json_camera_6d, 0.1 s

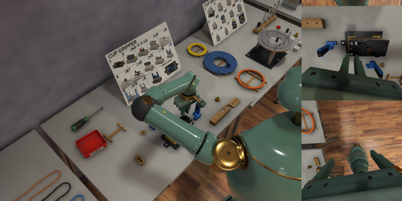R 759 -58 1293, 0 65 76, 82 43 -37, 110. L 163 55 1355, 0 65 76, -85 40 -34, 15. Base. Camera 1184, 0 -65 -76
{"right": {"position": [0.759, -0.058, 1.293], "rotation": [0.573, -0.623, 0.532, 0.820, 0.433, -0.375], "gripper": 0.110}, "left": {"position": [0.163, 0.055, 1.355], "rotation": [0.525, 0.650, -0.550, -0.851, 0.402, -0.337], "gripper": 0.015}, "base": [0.000, 0.000, 0.000]}

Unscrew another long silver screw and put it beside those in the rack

{"right": {"position": [0.759, -0.058, 1.293], "rotation": [0.573, -0.623, 0.532, 0.820, 0.433, -0.375], "gripper": 0.110}, "left": {"position": [0.164, 0.059, 1.358], "rotation": [0.525, 0.649, -0.550, -0.851, 0.403, -0.337], "gripper": 0.015}, "base": [0.000, 0.000, 0.000]}
